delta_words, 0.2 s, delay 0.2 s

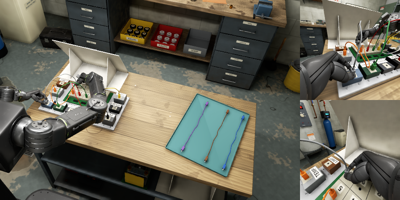R -387 1141 1151, -67 75 -3, -4 0 100, 1, tips 13 30 104, 14 49 105, 6 38 53, -8 36 47, -19 35 43. L -546 1160 1011, 70 69 -19, -30 3 -95, 0, tips 13 -31 104, 13 -50 105, 6 -38 52, -8 -36 47, -18 -35 43. Base. Camera 1214, 3 74 67, 100 -5 0

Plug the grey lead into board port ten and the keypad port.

R near 1 close 1t500511496i502489496m500500501r499500501l501500500 L left 1 up 2 near 1 tipaway 0t501478490i505525488m500500500r500500500l501501501 B500500500
